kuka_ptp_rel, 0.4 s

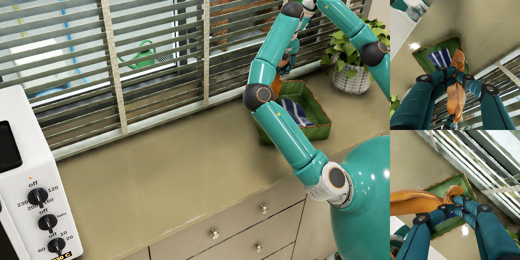R joints 153 35 -74 30 -78 104 -101, 632 -56 336, 29 20 -94, 70 -71 7, 0, tips 0 -8 146, 12 4 147, -12 3 146. L joints 156 56 -73 74 118 -112 -73, 485 94 338, 18 -12 -98, 70 71 4, 0, tips 0 11 146, 12 -5 147, -12 -5 147. Torso joints 362. Base. Camera -446 983 1055, 68 -39 -62, -50 -86 -1

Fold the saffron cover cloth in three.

R: PTP_REL {A1 0.06, A2 -0.24, A3 -0.04, A4 -0.31, A5 -0.04, A6 0.02, A7 -0.09}
R: GRIP(0.5)
L: PTP_REL {A1 -0.04, A2 0.16, A3 0.01, A4 0.10, A5 0.02, A6 0.01, A7 -0.05}
SET_base({forward 0.0, left 16.4, turn_left 0.00})
